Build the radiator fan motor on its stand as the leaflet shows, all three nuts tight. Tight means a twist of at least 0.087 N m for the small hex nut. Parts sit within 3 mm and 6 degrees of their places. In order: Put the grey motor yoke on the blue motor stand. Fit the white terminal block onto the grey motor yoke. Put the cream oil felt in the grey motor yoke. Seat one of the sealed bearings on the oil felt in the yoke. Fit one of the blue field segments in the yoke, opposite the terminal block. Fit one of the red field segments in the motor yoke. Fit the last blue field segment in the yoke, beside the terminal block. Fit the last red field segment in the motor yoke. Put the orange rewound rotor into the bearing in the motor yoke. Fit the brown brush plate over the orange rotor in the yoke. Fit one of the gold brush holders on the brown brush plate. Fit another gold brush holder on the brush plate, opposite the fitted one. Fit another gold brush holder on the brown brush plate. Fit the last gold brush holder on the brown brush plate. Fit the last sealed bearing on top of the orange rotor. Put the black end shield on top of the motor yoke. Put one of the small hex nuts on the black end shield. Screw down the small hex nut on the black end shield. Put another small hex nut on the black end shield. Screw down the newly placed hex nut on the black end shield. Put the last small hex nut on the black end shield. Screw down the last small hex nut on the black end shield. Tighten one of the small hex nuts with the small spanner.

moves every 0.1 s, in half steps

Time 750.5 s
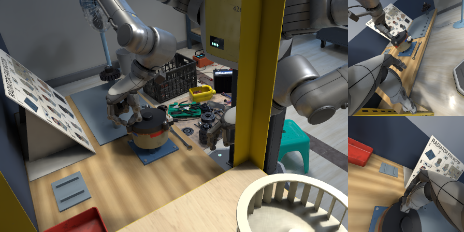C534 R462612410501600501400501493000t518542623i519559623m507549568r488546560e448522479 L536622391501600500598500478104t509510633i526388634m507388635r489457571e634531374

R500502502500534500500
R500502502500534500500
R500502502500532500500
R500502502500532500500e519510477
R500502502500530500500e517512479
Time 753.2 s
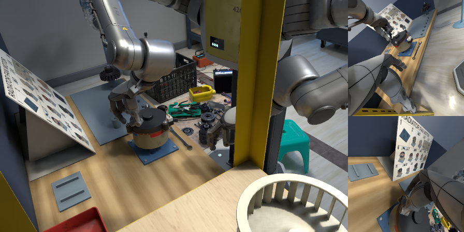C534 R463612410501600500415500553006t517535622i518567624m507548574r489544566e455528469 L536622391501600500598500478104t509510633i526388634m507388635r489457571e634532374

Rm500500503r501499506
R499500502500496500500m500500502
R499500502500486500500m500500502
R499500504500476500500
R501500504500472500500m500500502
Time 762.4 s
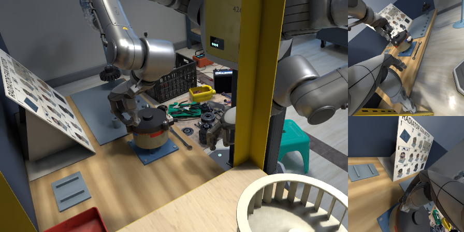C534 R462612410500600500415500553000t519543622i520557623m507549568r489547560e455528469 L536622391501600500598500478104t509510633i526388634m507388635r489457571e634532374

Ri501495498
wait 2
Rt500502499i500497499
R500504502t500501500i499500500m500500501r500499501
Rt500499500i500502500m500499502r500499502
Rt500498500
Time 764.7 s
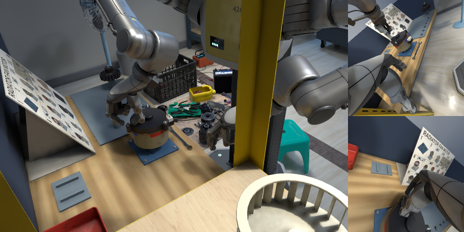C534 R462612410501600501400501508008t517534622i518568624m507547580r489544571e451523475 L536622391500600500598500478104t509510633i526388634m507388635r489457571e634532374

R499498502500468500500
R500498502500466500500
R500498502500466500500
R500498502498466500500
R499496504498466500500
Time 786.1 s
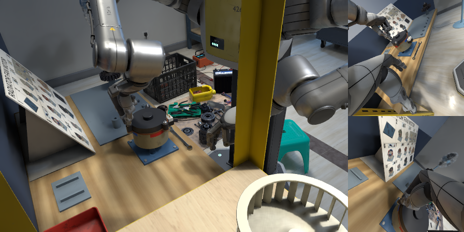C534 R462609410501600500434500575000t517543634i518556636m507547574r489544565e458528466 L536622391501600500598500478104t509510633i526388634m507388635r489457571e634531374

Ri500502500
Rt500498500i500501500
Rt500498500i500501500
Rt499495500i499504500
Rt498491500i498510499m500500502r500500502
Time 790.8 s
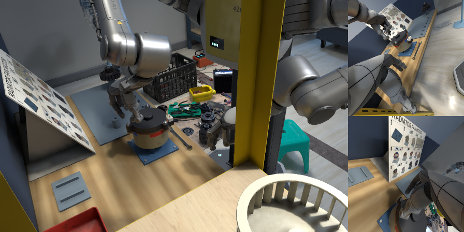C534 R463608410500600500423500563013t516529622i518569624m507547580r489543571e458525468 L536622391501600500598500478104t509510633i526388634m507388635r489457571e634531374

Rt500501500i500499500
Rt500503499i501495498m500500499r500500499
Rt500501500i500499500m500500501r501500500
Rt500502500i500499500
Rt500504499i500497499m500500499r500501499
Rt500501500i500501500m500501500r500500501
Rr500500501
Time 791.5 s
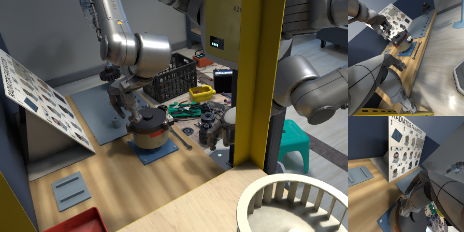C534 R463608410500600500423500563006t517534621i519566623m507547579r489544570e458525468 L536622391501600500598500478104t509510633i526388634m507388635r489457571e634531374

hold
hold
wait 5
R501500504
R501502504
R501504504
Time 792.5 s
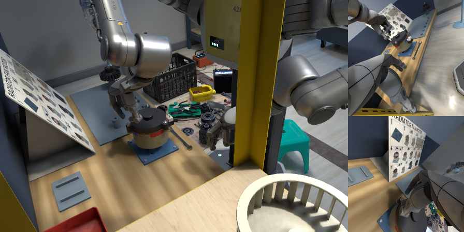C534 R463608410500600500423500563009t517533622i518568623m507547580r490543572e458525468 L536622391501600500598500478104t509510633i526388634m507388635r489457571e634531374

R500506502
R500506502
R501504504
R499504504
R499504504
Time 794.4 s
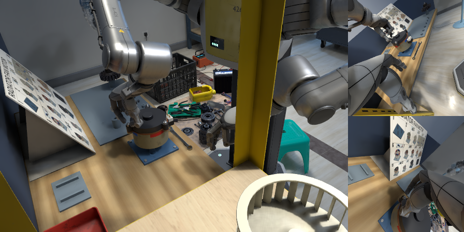C534 R463612410500600500423500563009t517533622i518568623m507547580r490543572e458527467 L536622391501600500598500478104t509510633i526388634m507388635r489457571e634531374

hold
R501500504t500503500i500497500
Rt500504500i500496500
Ri500495500
Rt501504500i501495500
Rt501504500i501495500
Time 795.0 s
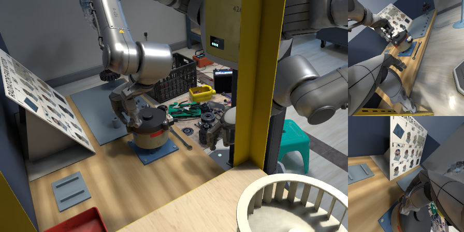C534 R463612410500600500423500563001t518538622i519563624m507547580r490543572e458527467 L536622391501600500598500478104t509510633i526388634m507388635r489457571e634531374

Rt501504500i501495500
Rt501504500i500498500
Rt501504501i500501500
Rt500501500i500498499
R501500504500508500500t500503499i501494498m500500499r500500498
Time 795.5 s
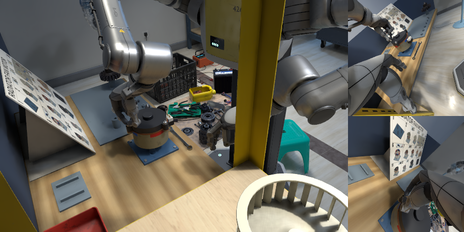C534 R463612410500600500423500564000t518542623i519561624m507548580r490543572e458527467 L536622391500600500598500478104t509510633i526388634m507388635r489457571e634531374

R499500504500516500500t500503498i501493497m500500496r500500497
R500500502500522498500r500500497
R500500502500524500500t500504498i500495498m500500497r500500497
R500500502500524500500t500505498m500500497r500500497
R500500502500524500500t501506498i501494498m500500497r500500497
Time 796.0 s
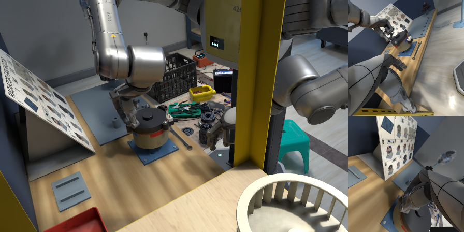C534 R463612411501600500439500579000t518541622i519560624m507548575r490543567e458530466 L536622391501600500598500478104t509510633i526388634m507388635r489457571e634531374

R500500502500524500500
R500500502500524500500t500506498m500500497r500500497
R502502501498524500500e510508489
R502502501498524500500t500506497i501494497m500500497r500501497e516500490
R500502502500522500500t500506498m500500497e510506491
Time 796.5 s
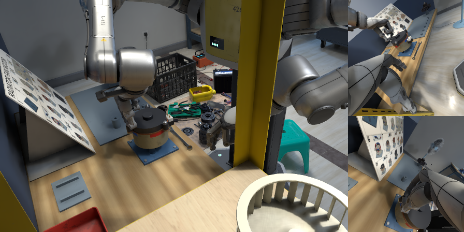C534 R463612411500600500458500591000t518541622i519560624m507548571r490544563e460532464 L536622391501600500598500478104t509510633i526388634m507388635r489457571e634532374

R500502502500518498500
R500502502500512498500t500506498m500501498r499501498
hold
hold
R500498502r500502499
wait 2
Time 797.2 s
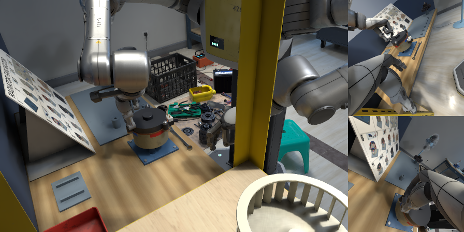C534 R463612410501600500465500594000t518541622i519560624m507549568r489547560e460533464 L536622391501600500598500478104t509510633i526388634m507388635r489457571e633531374

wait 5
Rt500505497
Rt500503499i500497499
Rt500499500i500501500
hold
Ri500501500
Rt500498500i500501500
Rt500498500i500502500
Rt499495500i499506500m500500501r500499501
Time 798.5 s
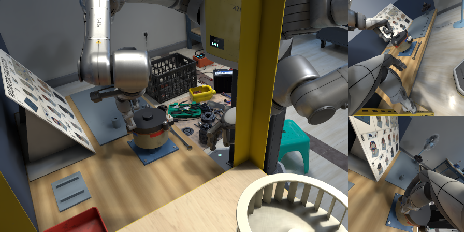C534 R463612410501600500465501594000t518539622i519563624m507549568r489547560e460533464 L536622391501600500598500478104t509510633i526388634m507388635r489457571e633531374

Rt499493500i499508500m500499506r500498505
Ri499506500r500499505
Ri500502500m500500506r500499506
Rm500500506r500499506
Rm500499506r500499505
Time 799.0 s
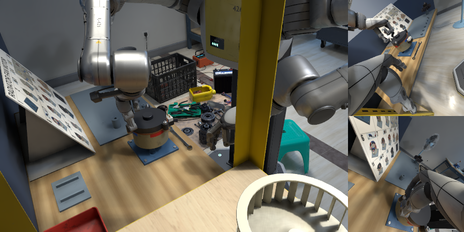C534 R463612410501600500465501594010t517533622i518569624m507548577r489544568e460533464 L536622391501600500598500478104t509510633i526388634m507388635r489457571e633531374

Rr500499504
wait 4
Rt500501500
hold
R499498504500498500500
R499498504500488500500
R501498504500478500500
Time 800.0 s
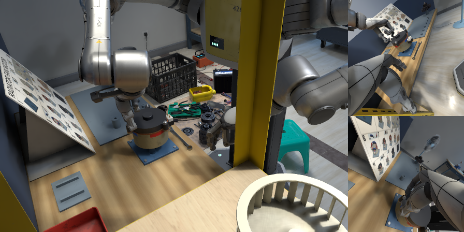C534 R463612410501600500461500592009t517533622i518569624m507547580r489544571e460532464 L535622391501600500598500478104t509510633i526388634m507388635r489457571e633531374

R501498506500472500500
R499498504498470500500
R499498502498470500500
R500498502500468500500
R501498504500468500500
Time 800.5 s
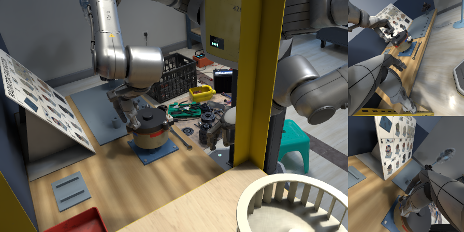C534 R463612410501600500436501577009t517533622i518569624m507547580r489544571e460528465 L536622391501600500598500478104t509510633i526388634m507388635r489457571e633531374

R501498504500468500500
R499498504500466502500
R499498504500466500500
R501498504500466500500
R499498502498468500500
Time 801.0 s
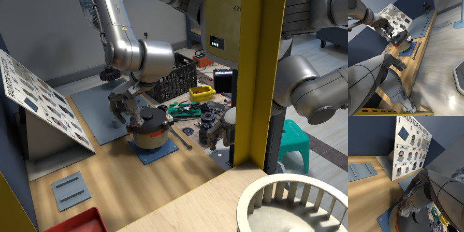C534 R463612410501600501415500553009t517533622i518569624m507547580r489544571e459523468 L536622391501600500598500478104t509510633i526388634m507388635r489457571e633531374

R499498502498468500500
R501498504500468500500
R501496504500468500500
R501496504500468500500
R501498504500470500500
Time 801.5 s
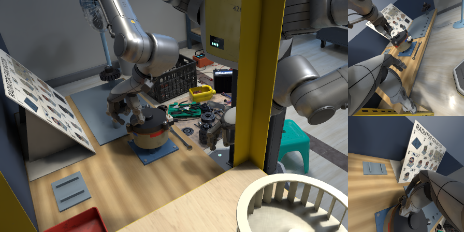C534 R463612410501600501403500524009t517533622i518569624m507547580r489544571e457519472 L536622391501600500598500478104t509510633i526388634m507388635r489457571e633531374

R499498502500472500500e495488512
R499498502498472500500
R501498504498476500500
R501496504500486500500
hold
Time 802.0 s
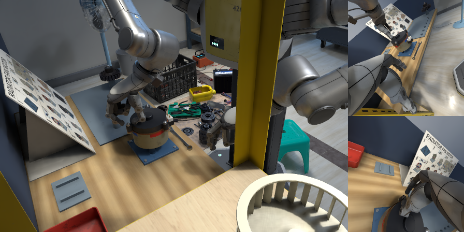C534 R463612410500600501400500502009t517533622i518569624m507547580r489544571e455516475 L536622391501600500598500478104t509510633i526388634m507388635r489457571e633531374

R499498502
hold
hold
Ri500499500
Rt500504500i500496500
Rt501505500i500494500
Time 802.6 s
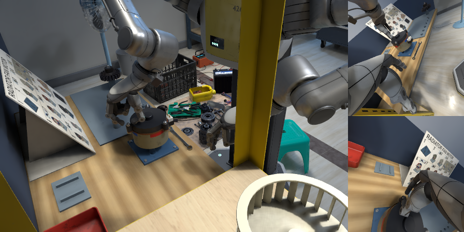C534 R462612410500600501400500502006t517535622i518567624m507547580r489544571e455516475 L536622391501600500598500478104t509510633i526388634m507388635r489457571e633531374

Rt501505500
Rt501505500i501494500
Rt501505500i501494500
Rt501505500i501494500
Rt501505500i500499499
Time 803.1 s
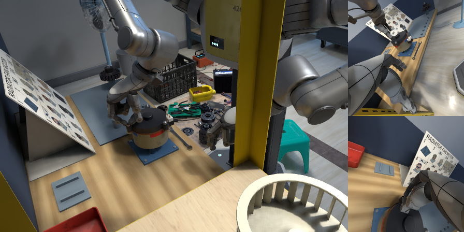C534 R462612410500600501400500502000t518541623i519560625m507547580r489544571e455516475 L536622391501600500598500478104t509510633i526388634m507388635r489457571e633531374

Rt500503499i500497498
Rt501505497i501494496m500500497r500500497
Rt500505497i501493497
Rt501507497i502492497m500500496r500500497
Rt501508497i501493497m500500497r500500497
Rt501508497m500500497r500500497
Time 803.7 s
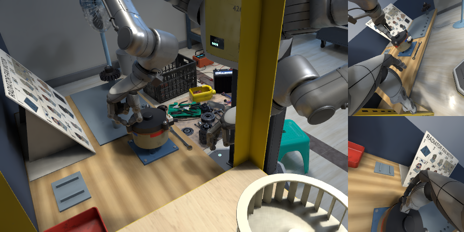C534 R462612410500600501400500502000t518541623i520560624m507547576r489544567e455516475 L535622391501600500598500478104t509510633i526388634m507388635r489457571e633531374

R500500502t501508497m500500497r500500497
Rt501508497m500500497r500501497
hold
Rt501508497m500500497r500501497
R500500502500508500500
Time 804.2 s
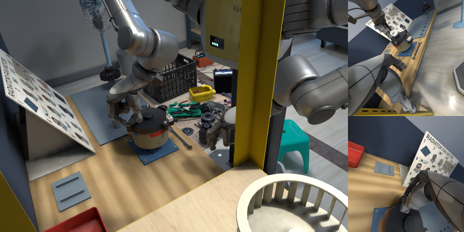C534 R462612410500600501400500502000t518541623i519560624m507547572r489545563e455516475 L536622391501600500598500478104t509510633i526388634m507388635r489457571e633531374

R500500502500520500500t501508497m500500497r500501498
R502500501500526500500
R502502501500530500500t501508497m500501498r500502499
R502502501498532500500
R500502502498534500500
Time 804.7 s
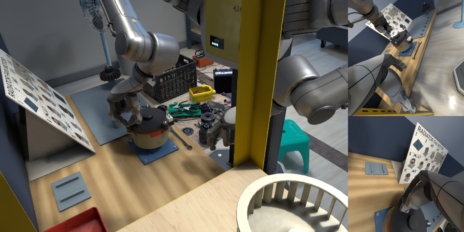C534 R463612410500600500403500526000t518541623i519560624m507548568r489547560e457519472 L536622391501600500598500478104t509510633i526388634m507388635r489457571e633531374

R501502504500534498500t501507498m500501499
R501502504500534498500t501507498
R501502504500536500500t501507498
R501500504500536500500
R502500501500536500500
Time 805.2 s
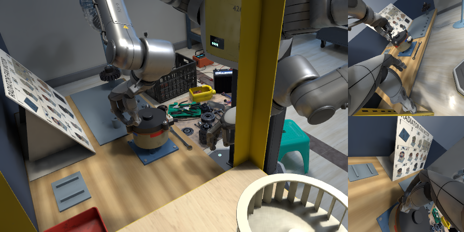C534 R463612410501600500417501556000t518541623i519560624m507549567r489547560e459523468 L536622391501600500598500478104t509510633i526388634m507388635r489457571e633531374

R500502502500536500500
R500502502500536500500
R500502502500536500500
R500502502500534500500
R500502502500534500500
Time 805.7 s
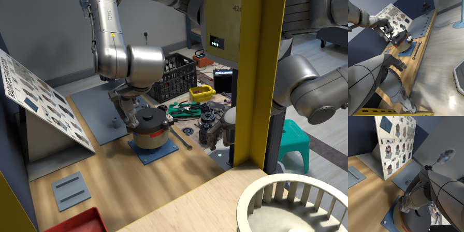C534 R463612410501600500441500581000t518541623i519560624m507549567r489547560e459529465 L536622391500600500598500478104t509510633i526388634m507388635r489457571e633531374

R500502502500534500500
R500502502500532500500
R500502502500530500500e504518491
R500502502500528500500
R500502502498522500500
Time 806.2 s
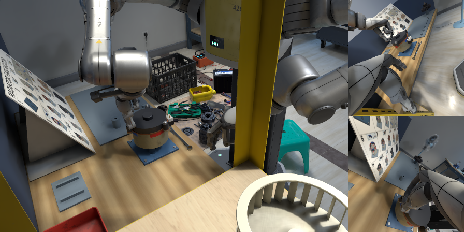C534 R463612410500600500467500594000t518541623i519560624m507549567r489547560e460533463 L536622391500600500598500478104t509510633i526388634m507388635r489457571e633531374

hold
R501502504500502498500
hold
R500498502500500500500
hold
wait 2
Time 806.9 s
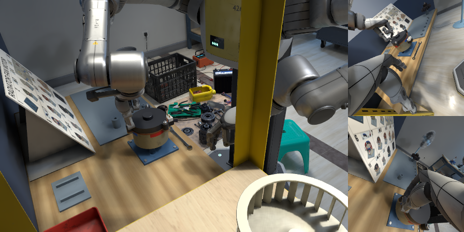C534 R463612410501600500471500596000t518542623i519560624m507549567r489547560e459534463 L536622391501600500598500478104t509510633i526388634m507388635r489457571e633531374

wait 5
Rt500504498i501495498
Rt500501500i500499500
Rt500499500i500501500
hold
Rt500498500i500502500
Rt500498500
Rt499496500i499505500
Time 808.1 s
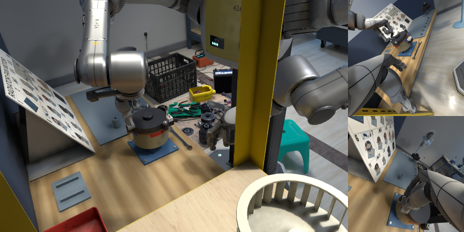C534 R463612410501600500471500596000t518540623i519562625m507549567r489547560e459534463 L536622391501600500598500478104t509510633i526388634m507388635r489457571e633531374

Rt499493499i499507499m500499505r500498504
Rm500498508r500497507
Rm499499509r500497507
Rm499500507r500499506
Rm499500505r500499504
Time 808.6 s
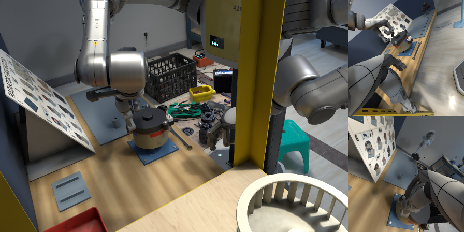C534 R463612410501600500471500596009t517533622i518569624m507547577r489544569e459534463 L536622391501600500598500478104t509510633i526388634m507388635r489457571e633531374

R501498504500496500500i500499500
R499500504500486500500m500500502r500500502
R499502504500478500500
R501500504500474500500
R501498504500470500500
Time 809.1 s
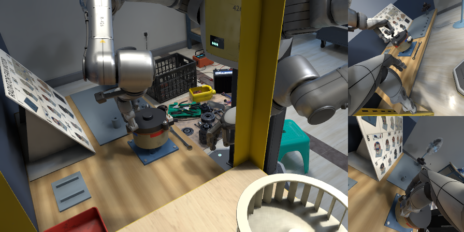C534 R463612410501600500455500589009t517533622i518569624m507547580r489544571e460532464 L536622391501600500598500478104t509510633i526388634m507388635r489457571e633531374

R501498504498468500500
R501498504498468500500
R499498504500468500500
R499498504500468500500
R501498504500468500500
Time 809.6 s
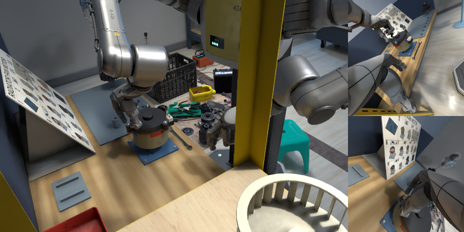C534 R463612410501600500430501571009t517533622i518569624m507547580r489544571e459527466 L536622391501600500598500478104t509510633i526388634m507388635r489457571e633531374

R499498504500468500500
R499498504500468500500
R499496504500468500500
R500496502500468500500
R500498502498470500500
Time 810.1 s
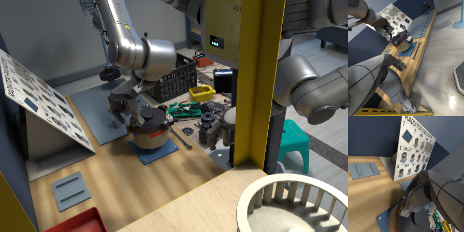C534 R463612410501600501411500546009t517533622i518569624m507547580r489544571e458523469 L536622391501600500598500478104t509510633i526388634m507388635r489457571e633531374

R499498504498470500500
R499498504500470500500
R500498502500474500500
R500498502500478500500
R500496502500488500500
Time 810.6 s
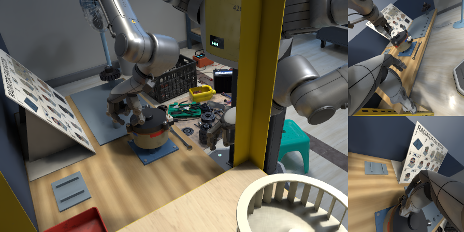C534 R463612410501600501403500523009t517533622i518569624m507547580r489544571e456519472 L536622391501600500598500478104t509510633i526388634m507388635r489457571e633531374

hold
hold
R499480504500498500500t500499500i500501500
R500464506500494500500e505476511
R501466506500490500500
